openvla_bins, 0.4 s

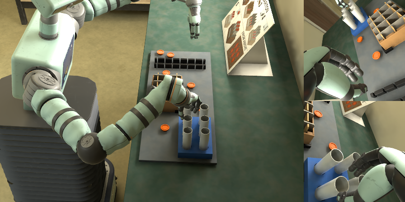R 123 42 1418, 2 73 68, 75 -46 47, 39, tips 13 14 104, 20 65 105, 5 66 105. L 168 -273 1712, 1 73 68, -20 -67 72, 12, tips 12 -27 104, 20 -52 105, 5 -52 105. Base. Camera 1146, -2 -73 -68

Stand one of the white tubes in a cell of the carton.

128 133 133 127 129 128 125 128 128 128 128 128 128 128 128 128 128 128 128 128 128 128 40 128 128 128 128 128 128 128 128 128 128 128 128
